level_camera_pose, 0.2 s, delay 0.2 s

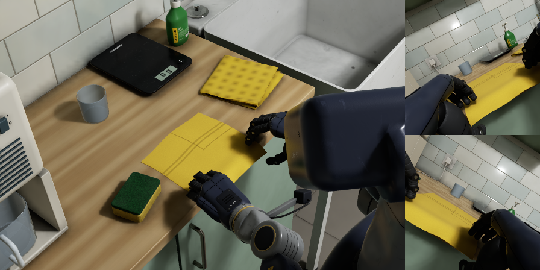R 89 900 863, -54 82 20, -67 -56 49, 45, tips 15 17 124, 21 77 125, 4 77 125, -12 77 122, -28 79 110. L -10 897 735, -21 81 55, 59 55 -59, 45, tips 15 -17 125, 21 -77 125, 4 -77 125, -12 -77 122, -28 -79 109. Camera 1785, -3 70 71, 100 4 0
R522725466446582520433444549045t500500500i500500500m500500500r500500500l500500500 L498724434479581555559555441045t500500500i500500500m500500500r500500500l500500500

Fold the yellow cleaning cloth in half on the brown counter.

R520727468431566531446425539046r500499500 L495727436466564569547575453045m500499501
